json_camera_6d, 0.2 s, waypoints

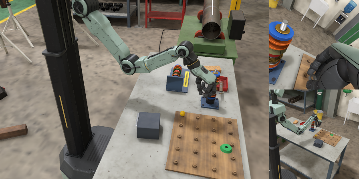R 362 18 1296, 1 83 56, 88 25 -39, 11, tips 20 40 149, 31 70 150, 7 70 150, -14 51 67. Base. Camera 894, -2 -83 -56
{"arm": {"position": [0.362, 0.018, 1.296], "rotation": [0.469, -0.504, 0.725, 0.883, 0.254, -0.394], "gripper": 0.011, "thumb": [0.020, 0.040, 0.149], "index": [0.031, 0.070, 0.150], "middle": [0.007, 0.070, 0.150], "ring": [-0.014, 0.051, 0.067]}, "base": [0.000, 0.000, 0.000]}

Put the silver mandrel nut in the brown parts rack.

{"arm": {"position": [0.350, 0.065, 1.308], "rotation": [0.438, -0.514, 0.738, 0.899, 0.230, -0.374], "gripper": 0.000, "thumb": [0.020, 0.048, 0.146], "index": [0.030, 0.065, 0.148], "middle": [0.007, 0.067, 0.148], "ring": [-0.014, 0.051, 0.068]}, "base": [0.000, 0.000, 0.000]}
